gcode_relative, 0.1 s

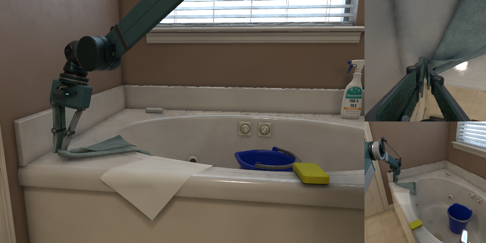R 1121 431 544, 4 24 -97, -70 -68 -20, 4. Camera 130 692 847, 78 -59 -23, -60 -80 0

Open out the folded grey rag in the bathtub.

G91 G1 X-1.3 Y12.0 Z-2.2 A1.0 B-0.1 C1.0 S2.2
